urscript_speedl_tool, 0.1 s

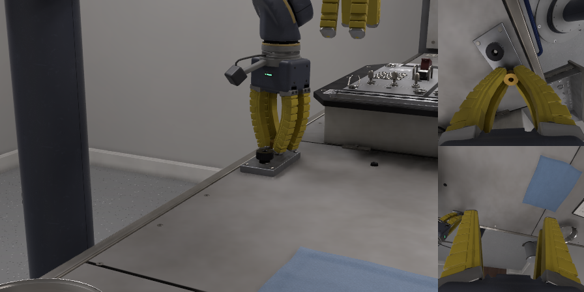R 152 73 735, 0 100 0, -33 0 -94, 110. L 100 299 1048, -1 100 -1, -66 0 75, 11. Camera 1103, 0 27 96, 100 0 0

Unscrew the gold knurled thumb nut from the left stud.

speedl(in_tool([0.000, 0.000, 0.000, 0.00, 0.00, 0.00]), a=5) # right
rq_move(0) # right
speedl(in_tool([0.000, 0.000, 0.000, -0.03, -0.02, -0.80]), a=5) # left
rq_move(250) # left
